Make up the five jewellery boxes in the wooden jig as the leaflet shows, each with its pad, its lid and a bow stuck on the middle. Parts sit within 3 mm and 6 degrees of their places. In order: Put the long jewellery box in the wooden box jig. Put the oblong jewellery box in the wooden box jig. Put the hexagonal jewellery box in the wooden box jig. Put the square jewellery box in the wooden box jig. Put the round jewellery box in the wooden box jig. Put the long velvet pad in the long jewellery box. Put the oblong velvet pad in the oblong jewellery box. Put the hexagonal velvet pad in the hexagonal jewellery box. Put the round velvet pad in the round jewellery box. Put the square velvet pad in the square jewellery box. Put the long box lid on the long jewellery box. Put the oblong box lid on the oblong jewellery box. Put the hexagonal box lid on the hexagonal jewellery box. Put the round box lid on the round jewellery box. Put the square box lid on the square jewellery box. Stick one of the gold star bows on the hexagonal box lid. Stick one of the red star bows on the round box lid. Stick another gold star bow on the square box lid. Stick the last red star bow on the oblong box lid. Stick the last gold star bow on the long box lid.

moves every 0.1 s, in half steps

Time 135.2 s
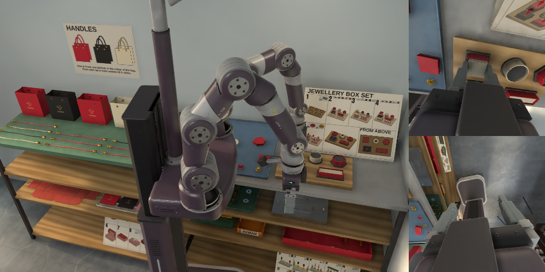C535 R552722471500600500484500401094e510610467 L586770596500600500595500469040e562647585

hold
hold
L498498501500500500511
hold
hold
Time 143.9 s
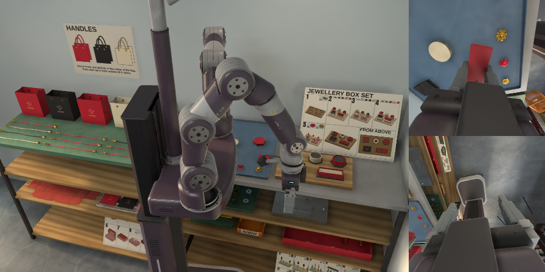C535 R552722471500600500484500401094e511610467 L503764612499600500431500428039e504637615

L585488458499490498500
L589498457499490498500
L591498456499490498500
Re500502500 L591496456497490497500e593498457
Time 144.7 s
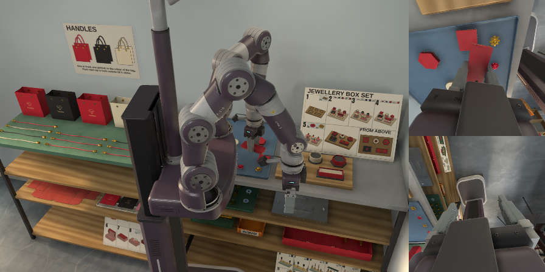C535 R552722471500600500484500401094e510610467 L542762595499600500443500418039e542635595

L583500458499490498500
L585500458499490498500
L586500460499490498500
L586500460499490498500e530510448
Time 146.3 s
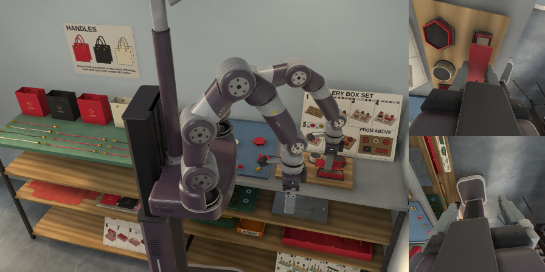C535 R552722471500600500484500401094e510610467 L615764562499600500468500405039e572654560

L515522489
L503516495
L497508499
hold
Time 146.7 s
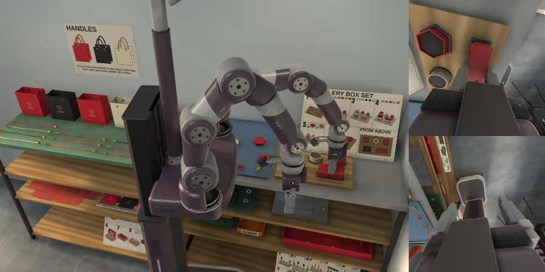C535 R552722471500600500484500401094e510610467 L618769560500600500469500405039e573658559

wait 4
L496498501
hold
hold
hold
L499498498
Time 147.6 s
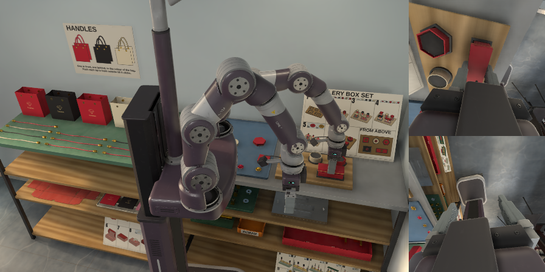C535 R552722471500600500484500401094e510610467 L618769560500600500469500405039e573658559

L499498496
L499498496
L499498498
hold
hold
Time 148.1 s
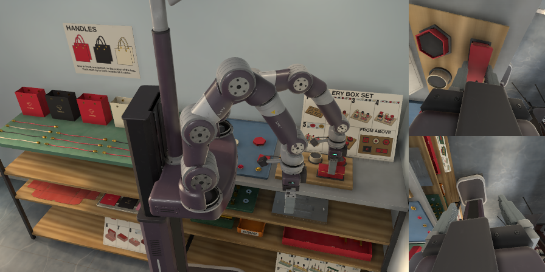C535 R552722471500600500484500401094e510610467 L618769560500600500469500405039e573658559

L497500499
L497504499
L500506500
L500504500
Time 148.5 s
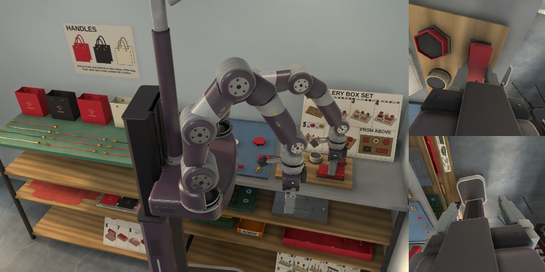C535 R552722471500600500484500401094e510610467 L618770560500600500469500405039e573659559

L498504501
L498504501
hold
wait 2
L497500499
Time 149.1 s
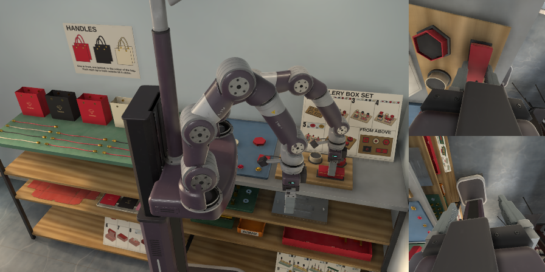C535 R552722471500600500484500401094e510610467 L618771560500600500469500405039e574660559

L497504499
L497506499
L497504499
L498504501
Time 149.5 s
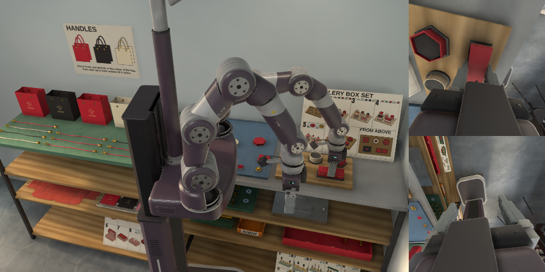C535 R552722471500600500484500401094e510610467 L618772560500600500469500405039e574661559

L498504501
L498504501
hold
hold
L498506501
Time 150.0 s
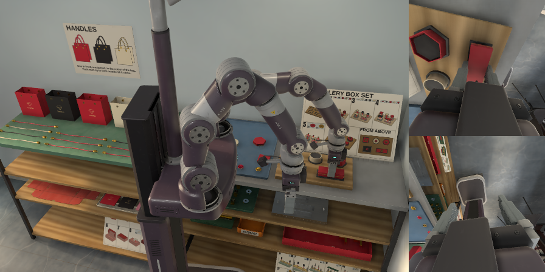C535 R552722471500600500484500401094e510610467 L618773560500600500469500405039e574662559

L498508501
L496510501
hold
L496510499
hold
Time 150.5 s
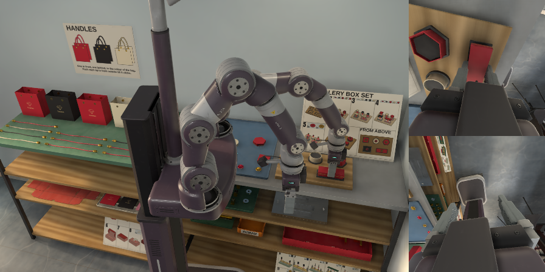C535 R552722471500600500484500401094e511610467 L618773560500600500469500405039e574662559

hold
L496508501
L496506501
L496502501
L497498499
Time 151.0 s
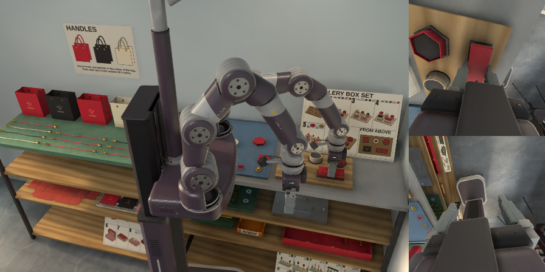C535 R552722471500600500484500401094e511610467 L618773560500600500469500405039e574662559

L497496499
L496492499
hold
hold
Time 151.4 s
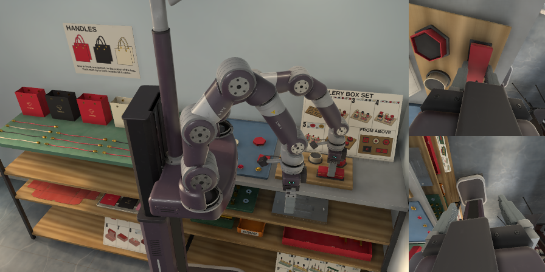C535 R552722471500600500484500401094e510610467 L618772560500600500469500405039e574661559

hold
L500498500
L500498500500500500490
L498500501
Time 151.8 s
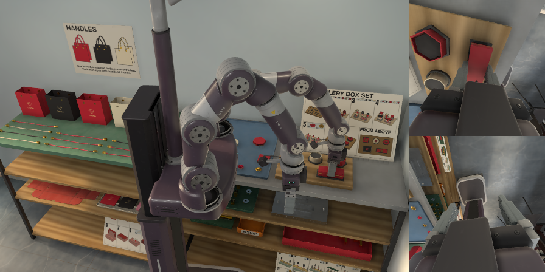C535 R552722471500600500484500401094e510610467 L618772560500600500469500405039e574661559

L498502501
L497506499
L499506498
L497508499
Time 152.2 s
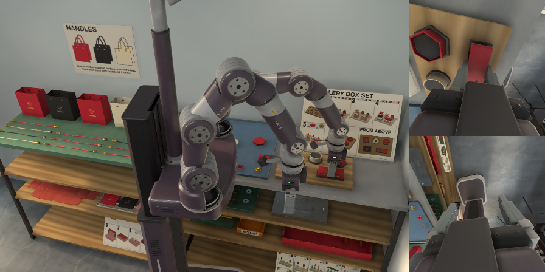C535 R552722471500600500484500401094e510610467 L618773560500600500469500405039e574662559

L497512499
L497516499
L497520499
hold
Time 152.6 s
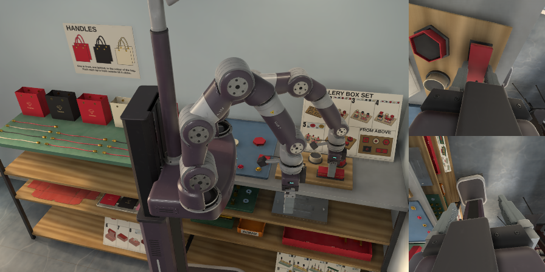C535 R552722471500600500484500401094e511610467 L618773560500600500469500405039e574662559

hold
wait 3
L497516499
L499512498
L499506498
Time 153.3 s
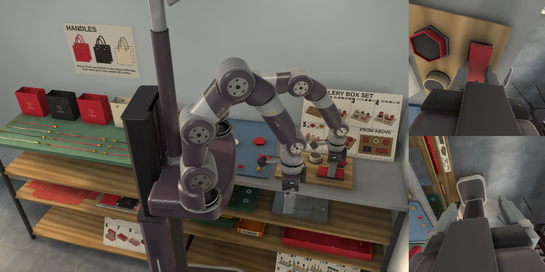C535 R552722471500600500484500401094e511610467 L618773560500600500470500405039e574662559

L499500498
L497496499
L497494499
L497492499
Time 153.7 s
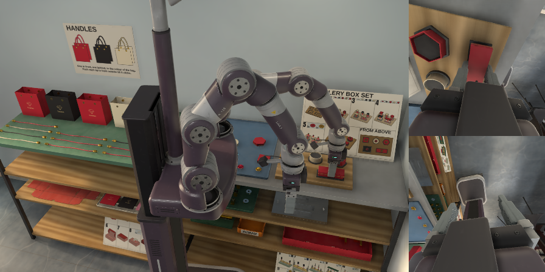C535 R553722471500600500484500401094e510610467 L618772560500600500469500405039e574661559

hold
hold
hold
L498502501500500500504
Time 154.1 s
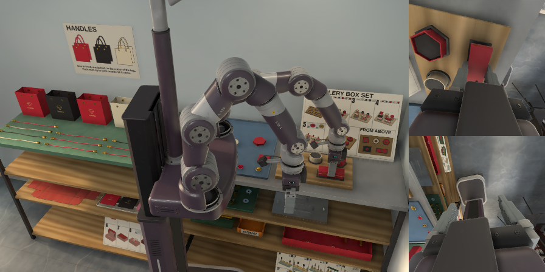C535 R552722471500600500484500401094e510610467 L618772560500600500469500405039e574661559

L498504501
L498504501
L498502501
L498504501
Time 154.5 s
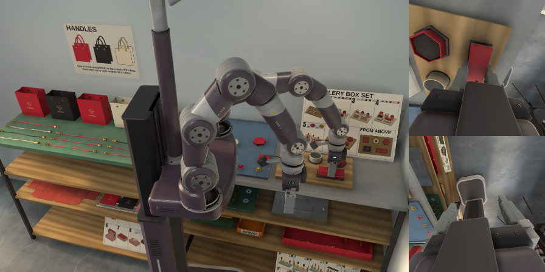C535 R552722471500600500484500401094e510610467 L618773560500600500469500405039e574662559

L497506499
hold
hold
L498502501500500500530
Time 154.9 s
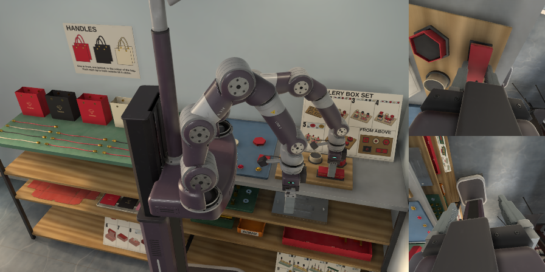C535 R552722471500600500484500401094e510610467 L618773560500600500469500405039e574662559

L498500501
hold
hold
hold
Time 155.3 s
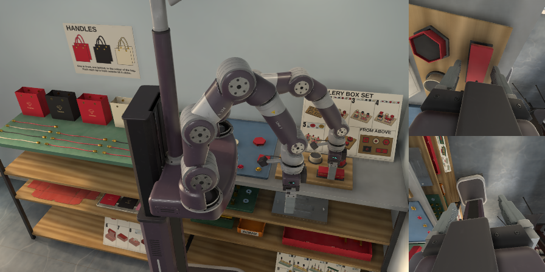C535 R552722471500600500484500401094e510610467 L619773560500600500469500405069e574662559

hold
L497490499
L496482501
L491472505500498500500
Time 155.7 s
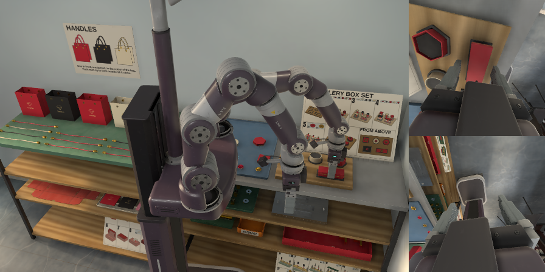C535 R552722471500600500484500401094e510610467 L618771560500600500470500405069e574660559

L483464514500494500500
L464472533500486500500
L445484551500478500500
L434492563500472500500
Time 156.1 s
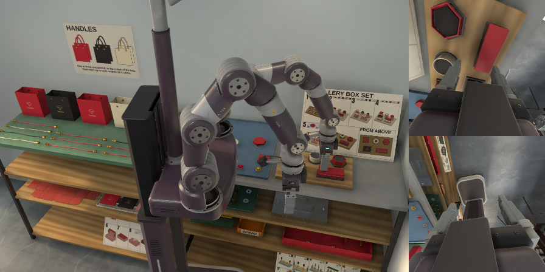C535 R552722471500600500484500401094e510610467 L609766569501600500482500402069e570652564

L429496567501470502500
L425498568501468502500
L427498566500468500500
L427496566500470500500
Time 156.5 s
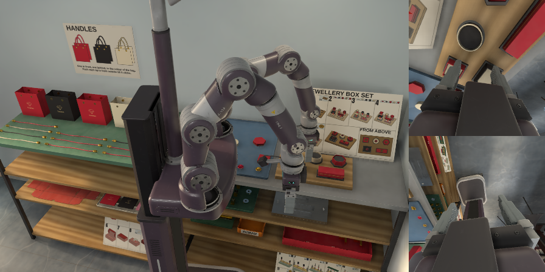C535 R552722471500600500484500401094e510610467 L596766582501600499503499400069e564646574

L425496568501470502500
L428498570501468502500
L428502570501468502500
L428502570501468502500
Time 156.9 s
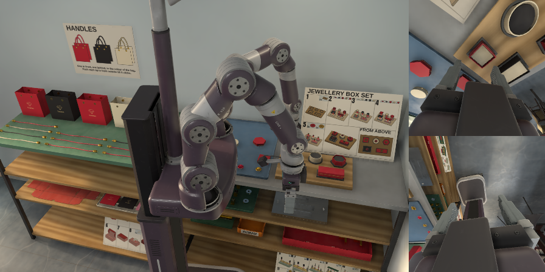C535 R552722471500600500484500401094e510610467 L578766599500600499530499404069e557643586

L428500570503470501500
L428498570503470501500
L425496568501468502500
L428498570501468502500
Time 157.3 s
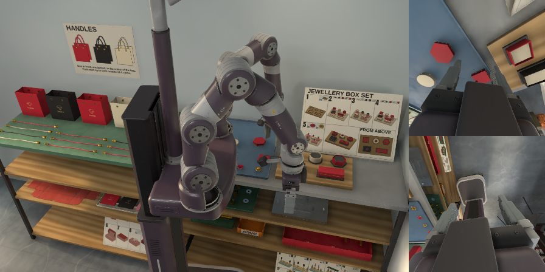C535 R552722471500600500484500401094e511610467 L562765614500600499551499414069e547642599

L428498570503470501500
L428498570503470501500
L428498570501468502500
L428498571501468502500
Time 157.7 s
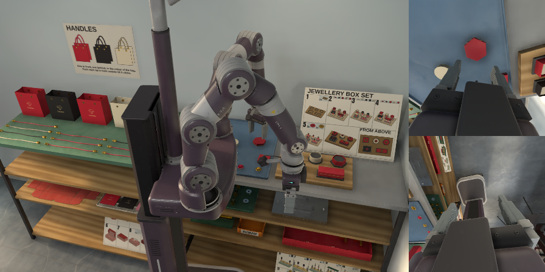C535 R552722471500600500484500401094e511610467 L547765629500600499570499429069e535642610

L427498572503470501500
L428500570503470501500
L429500567503468501500
L430500569501468502500
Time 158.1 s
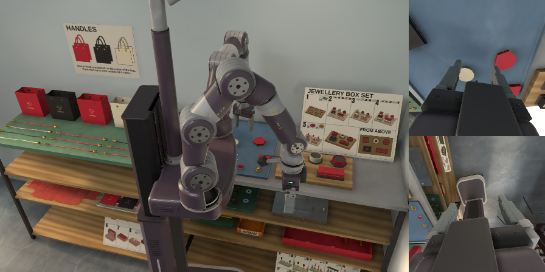C535 R552722471500600500484500401094e511610467 L531766645501600500585499447069e523644618

L427500572501468502500
L427500572503468501500
L428498571503470501500
L430498571503470501500
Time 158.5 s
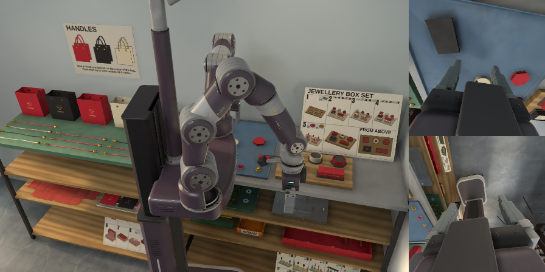C535 R552722471500600500484500401094e511610467 L516766660501600499595499469069e511648625

L430498569503468501500
L433504566503470501500
L441514557500476500500
L460528538500484500500
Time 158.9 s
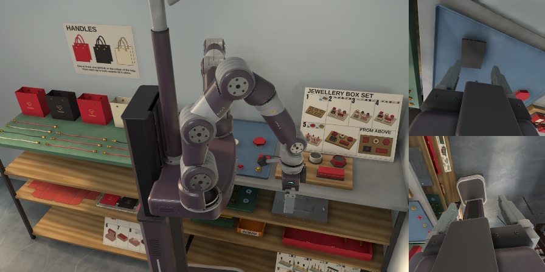C535 R552722471500600500484500401094e511610467 L502768673501600499599499489069e501655630

L479538519503490501500
L492530507
L498518501
L500506500
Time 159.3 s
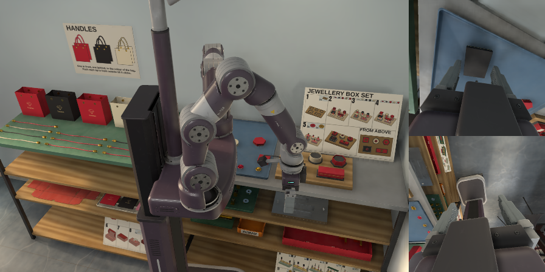C535 R552722471500600500484500401094e511610467 L501774675500600500600500491069e500661632

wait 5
L501498497
hold
hold
hold
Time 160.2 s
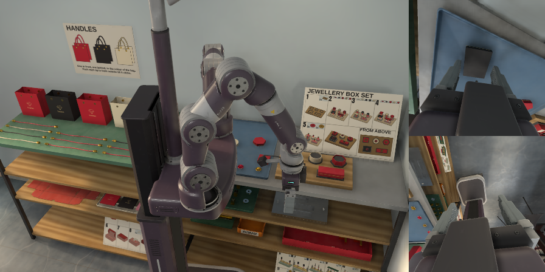C535 R552722471500600500484500401094e511610467 L501774675500600500600500491069e500661632

L499506498
L499512498
L499516498
L500518500
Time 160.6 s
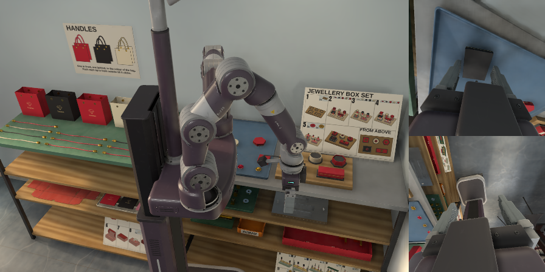C535 R552722471500600500484500401094e511610467 L501777675500600500600500491069e500664633

L500516500
L499512498
L499506498
hold
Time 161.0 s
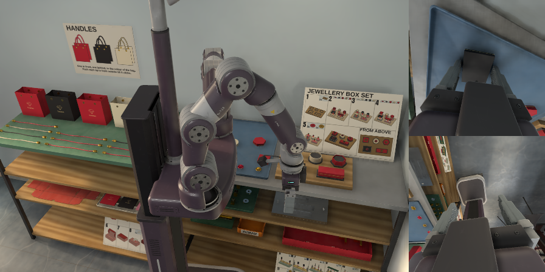C535 R552722471500600500484500401094e511610467 L501780675500600500600500491069e500666633

L499498498
hold
L499498498500500500494
hold
L499498498500500500494
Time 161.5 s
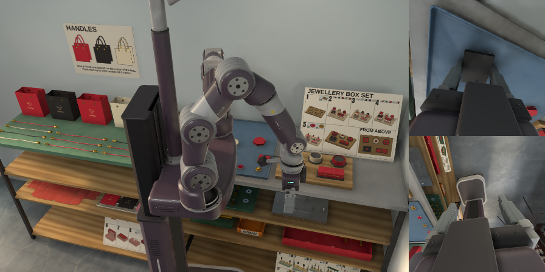C535 R552722471500600500484500401094e511610467 L501780675500600500600500491058e500667633

hold
L501498497500500500494
hold
L499498498
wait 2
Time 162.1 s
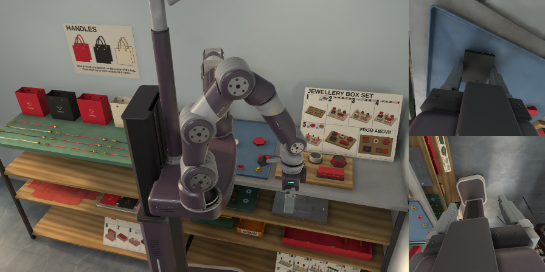C535 R552722471500600500484500401094e511610467 L501780675500600500600500491058e500666633

L499492498
L499482498
L499466498
L502450499
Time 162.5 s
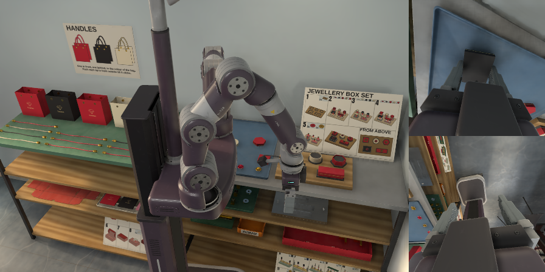C535 R552722471500600500484500401094e511610467 L501776675500600500600500491058e500663633

L504436494500502500500
L510428484498506501500
L529444461498518501500
L547468438498530501500
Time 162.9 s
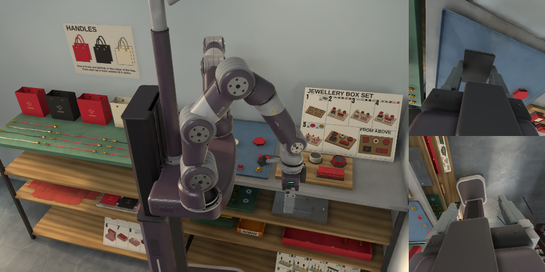C535 R552722471500600500484500401094e511610467 L504763671500600501599500485058e502651628

L554486428498534501500
L556496427497536499500
L556500427499536498500
L554500428499536498500
